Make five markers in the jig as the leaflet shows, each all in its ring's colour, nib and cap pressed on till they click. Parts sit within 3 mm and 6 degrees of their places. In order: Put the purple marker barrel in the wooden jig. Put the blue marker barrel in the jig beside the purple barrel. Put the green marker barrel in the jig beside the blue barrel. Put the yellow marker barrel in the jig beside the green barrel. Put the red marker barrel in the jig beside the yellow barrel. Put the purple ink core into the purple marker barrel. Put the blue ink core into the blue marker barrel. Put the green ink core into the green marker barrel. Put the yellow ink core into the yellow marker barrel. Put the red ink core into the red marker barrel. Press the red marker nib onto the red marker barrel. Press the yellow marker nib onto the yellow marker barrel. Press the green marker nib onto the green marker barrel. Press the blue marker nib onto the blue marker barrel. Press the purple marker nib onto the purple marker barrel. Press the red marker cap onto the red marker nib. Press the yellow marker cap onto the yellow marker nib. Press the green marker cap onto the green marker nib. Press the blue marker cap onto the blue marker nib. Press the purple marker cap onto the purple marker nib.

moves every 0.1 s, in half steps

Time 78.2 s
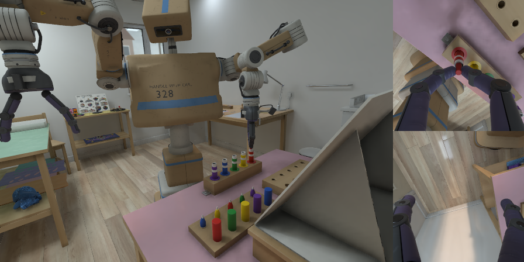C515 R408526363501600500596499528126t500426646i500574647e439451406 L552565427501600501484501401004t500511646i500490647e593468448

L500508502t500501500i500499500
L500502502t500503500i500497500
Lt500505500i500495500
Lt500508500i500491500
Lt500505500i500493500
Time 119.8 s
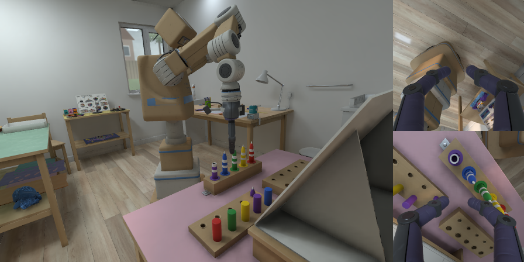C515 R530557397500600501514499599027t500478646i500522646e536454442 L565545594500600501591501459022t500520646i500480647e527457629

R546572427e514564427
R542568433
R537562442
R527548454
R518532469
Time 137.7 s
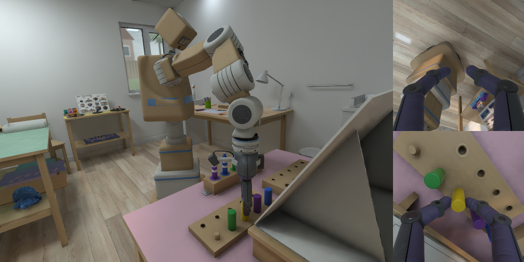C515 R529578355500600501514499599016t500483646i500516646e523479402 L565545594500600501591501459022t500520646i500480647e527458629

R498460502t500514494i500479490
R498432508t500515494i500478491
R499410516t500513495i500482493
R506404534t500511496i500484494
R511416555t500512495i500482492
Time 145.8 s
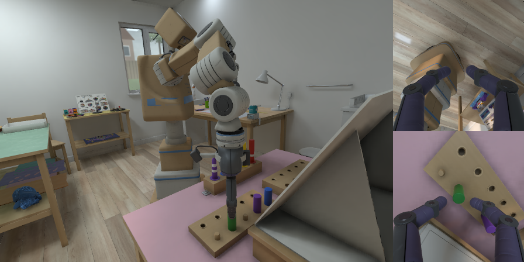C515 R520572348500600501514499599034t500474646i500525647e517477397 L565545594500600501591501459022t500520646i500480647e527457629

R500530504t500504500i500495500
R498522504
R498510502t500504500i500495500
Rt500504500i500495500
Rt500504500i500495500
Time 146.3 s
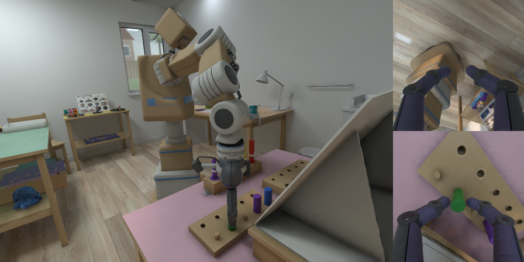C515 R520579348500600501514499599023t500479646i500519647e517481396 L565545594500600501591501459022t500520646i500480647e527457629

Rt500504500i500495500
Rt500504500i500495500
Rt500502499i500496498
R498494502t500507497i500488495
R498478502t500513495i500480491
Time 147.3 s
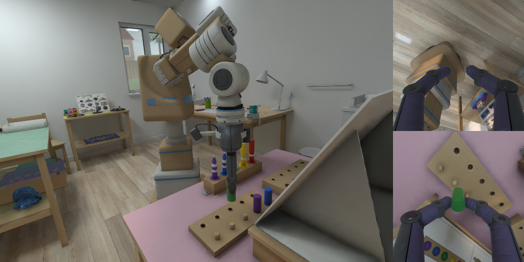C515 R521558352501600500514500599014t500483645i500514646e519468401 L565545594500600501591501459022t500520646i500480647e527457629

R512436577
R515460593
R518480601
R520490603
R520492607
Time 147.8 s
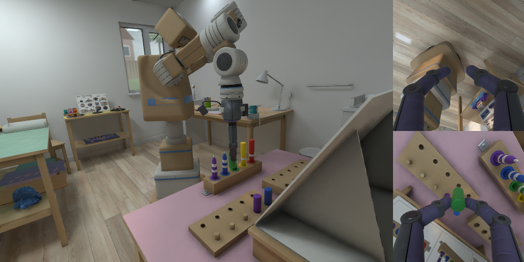C515 R526551376501600500514500599014t500483645i500514646e531458423 L565545594499600501591501459022t500520646i500480647e527457629

R518492605e529482592
R516492609
R516492609
R518492605
R517494595
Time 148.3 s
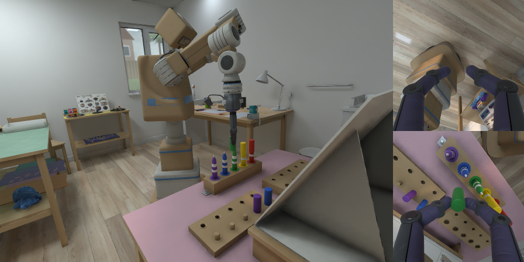C515 R531549404501600500514500599014t500483645i500514646e537454449 L565545594500600501591501459022t500520646i500480647e527457629

R512494575
R507494552
R503496526t500512495i500483493
Rt500508497i500490496
Rt500506498i500492498
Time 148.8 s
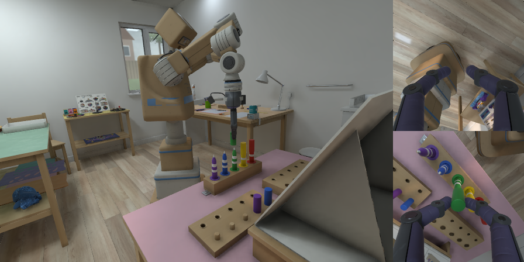C515 R533549413500600500514500599015t500483645i500515646e536454461 L565545594500600501591501459022t500520646i500480647e527457629

Ri500492497
Ri500491497
R498496500
R500502500
R502512500
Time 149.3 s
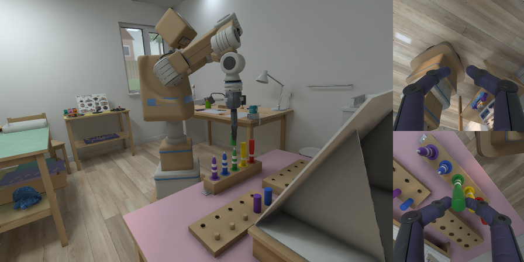C515 R534550413500600500514499599015t500483646i500515646e537454461 L565545594500600501591501459022t500520646i500480647e527457629

R502524500
R502534500
R500538500
R498534500
R496526500
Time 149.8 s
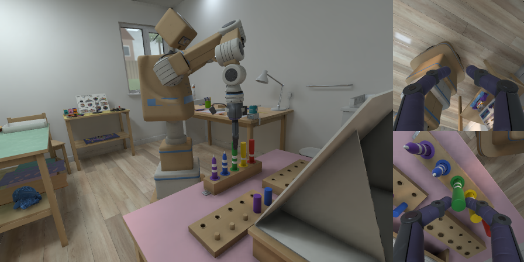C515 R534559413500600501514499599015t500483646i500515646e540460458 L565545594500600501591501459022t500520646i500480647e527458629

R496518500
R498514498e504508494
R498514498
R498510500
R496506500i500489496
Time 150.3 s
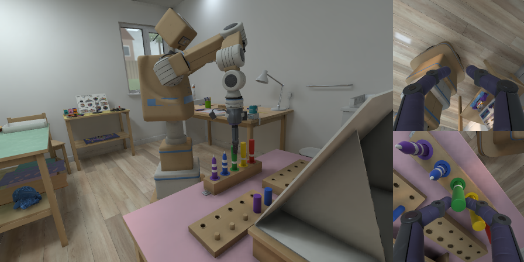C515 R534562413500600500514500599014t500484645i500515646e541463457 L565545594500600501591501459022t500520646i500480647e527458629

R496500500t500503499i500495498
R498494500t500499500i500501500
R498492500t500497500i500503500
Rt500496500i500505500
Rt500492500i500509500
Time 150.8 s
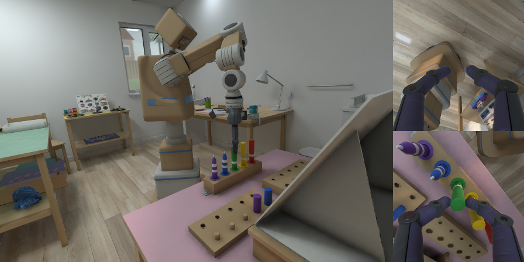C515 R534562413500600500514499599022t500480645i500518646e541463457 L565545594500600501591501459022t500520646i500480647e527458629

R498496500t500494501i500508501
hold
hold
hold
R498480500
R498458498
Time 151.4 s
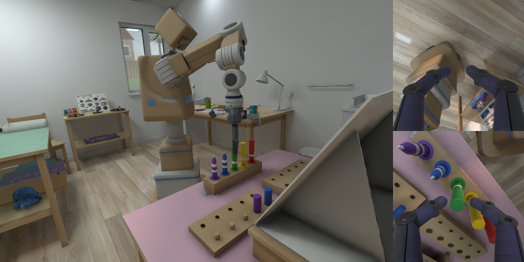C515 R534560413500600500514499599034t500475646i500525647e541462457 L565545594500600501591501459022t500520646i500480647e527458629

R503438490
R508436473
R515468443
R519510417
R525538408
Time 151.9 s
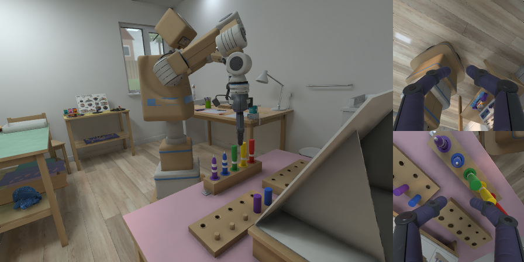C515 R537551402500600501514499599034t500475646i500525647e538457450 L565545594500600501591501459022t500520646i500480647e527458629

R527548410
R527550414
R527550414
R529548416
R530544422
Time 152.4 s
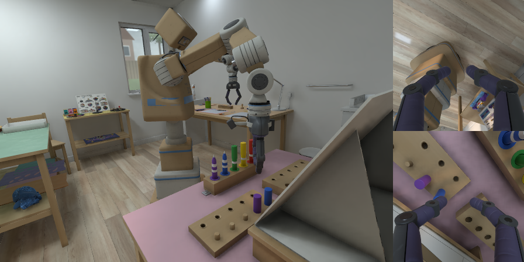C515 R544564381499600501514499599034t500475646i500525647e537469425 L565545594500600501591501459022t500520646i500480647e527458629

R521532441
R514520461
R507508484
hold
hold
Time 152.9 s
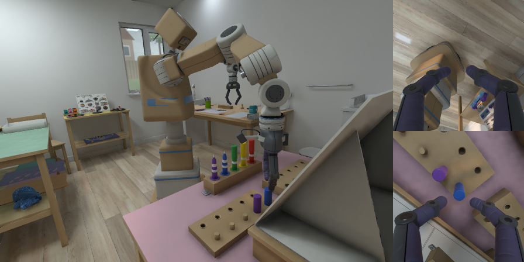C515 R549570369500600501514499599034t500475646i500525647e534475416 L565545594500600501591501459022t500520646i500480647e527458629

hold
R498510502
R498524504
R498532504
R498532504t500506500i500495500
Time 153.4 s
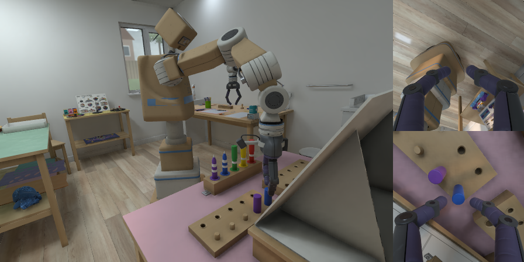C515 R549575369500600501514499599034t500475646i500525647e534478415 L565545594500600501591501459022t500520646i500480647e527458629

R498522504
R498512502t500506500i500495500
Rt500506500i500495500
Rt500506500i500495500
Rt500506500i500495500
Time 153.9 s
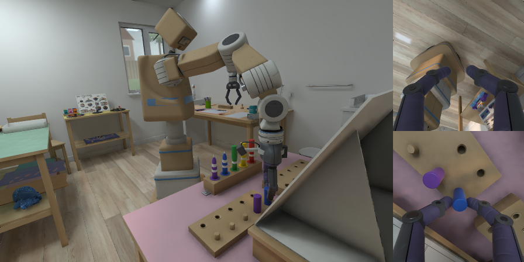C515 R549579369500600501514499599019t500483646i500519647e534481415 L565545594500600501591501459022t500520646i500480647e527458629

Rt500503499i500496499
Rt500507496i500488495
R498494502t500511494i500481491
R498478502t500513494i500479491
R498458502
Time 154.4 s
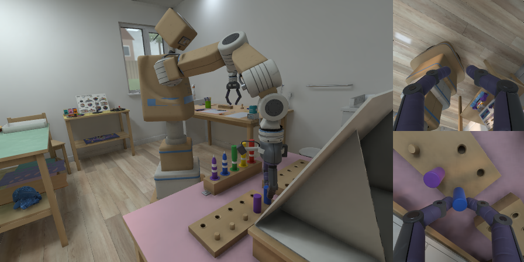C515 R549578369500600501514499599013t500486645i500516646e534480415 L565545594500600501591501459022t500520646i500480647e527458629

R494432508t500513495
R487414517t500514494
R474408534i500480491
R461418552i500479491
R452434569t500514494e508442572
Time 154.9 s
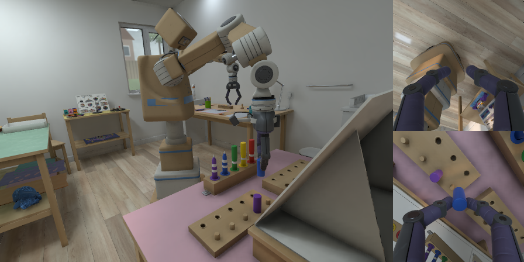C515 R545558376501600500514500599013t500486645i500516646e535465425 L565545594499600501591501459022t500520646i500480647e527458629

R448452579
R445464583
R443472583
R441478582
R442484575
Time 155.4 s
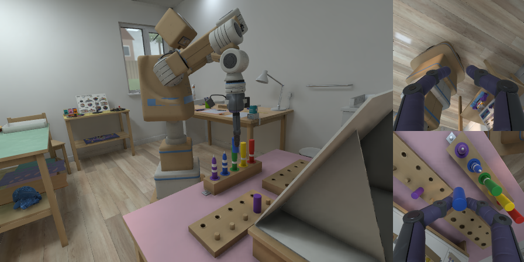C515 R531548397501600500514500599013t500486645i500515646e537455445 L565545594499600501591501459022t500520646i500480647e527458629

R455494559
R468504540
R483504519
hold
hold
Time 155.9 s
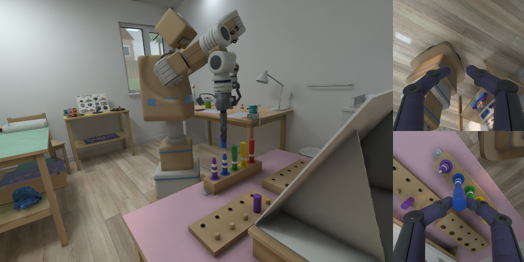C515 R524548406501600500514500599013t500486645i500515646e537455452 L565545594499600501591501459022t500520646i500480647e527458629

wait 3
R496500500
hold
R496498500
hold
hold
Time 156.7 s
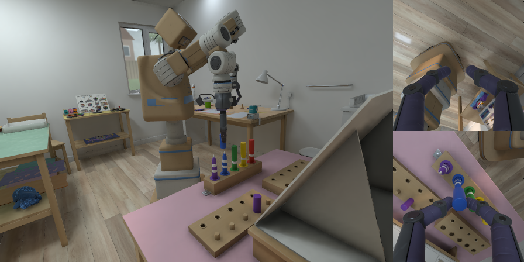C515 R524549406500600500514499599013t500486645i500515646e537455451 L565545594500600501591501459022t500520646i500480647e527458629

R500508498
R502520498
R500532498
R498536500
R498534500
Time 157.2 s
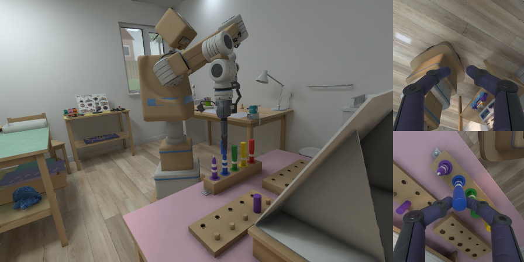C515 R524555405500600501514499599012t500486645i500515646e540460449 L565545594500600501591501459022t500520646i500480647e527458629

R498528500
R498524498
R498518500e504512494
R498516500e504510496
R498514502e506514500
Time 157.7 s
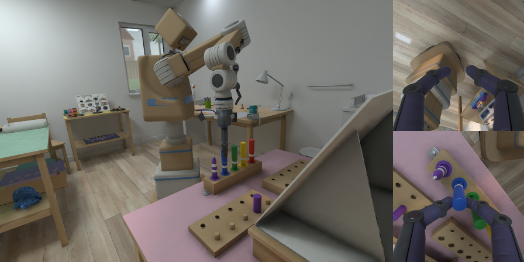C515 R524562405500600501514499599012t500486645i500515646e541464447 L565545594500600501591501459022t500520646i500480647e527458629

R500508502e504510502
Rt500511495i500485494
R498500500t500504499i500495499
R496496498t500499500i500501500
R496496500t500496500i500503500
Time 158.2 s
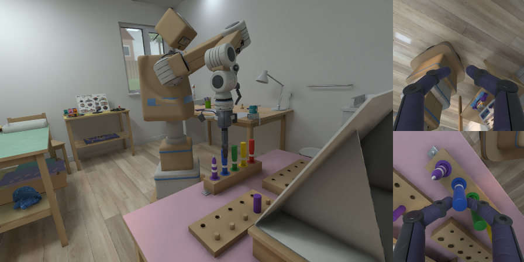C515 R524562405500600500514500599015t500486646i500517646e541464447 L565545594499600501591501459022t500520646i500480647e527458629

R498496500t500495500i500504500
Rt500489500i500509500
Rt500492501i500506501
hold
Rt500499500
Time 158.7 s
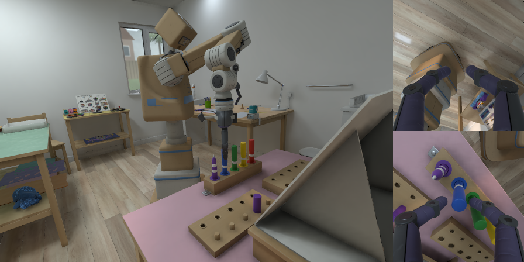C515 R524562405500600501514499599032t500475646i500524646e541464447 L565545594500600501591501459022t500520646i500480647e527457629

hold
hold
R498480500
R498458498
R499438488
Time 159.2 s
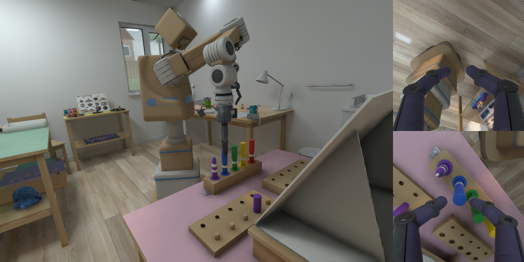C515 R525556405500600500514500599033t500475646i500525647e540461448 L565545594500600501591501459022t500520646i500480647e527457629

R506434472
R517468445
R526510422
R529540414
R529550414
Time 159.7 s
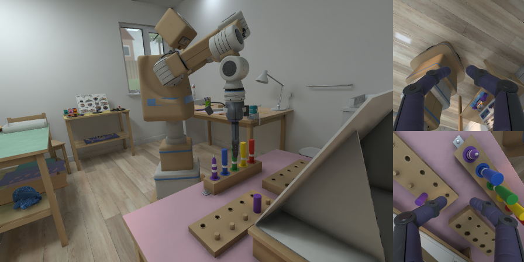C515 R531556387500600501514499599033t500475646i500525647e538460437 L565545594500600501591501459022t500520646i500480647e527458629

R529552414
R529548416
R527546418
R524544423
R519532443
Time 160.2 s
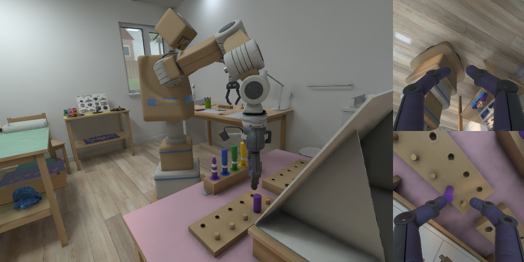C515 R538569366499600501514499599033t500475646i500525647e532473415 L565545594500600501591501459022t500520646i500480647e527457629

R512520465
R505508484
hold
hold
hold
hold
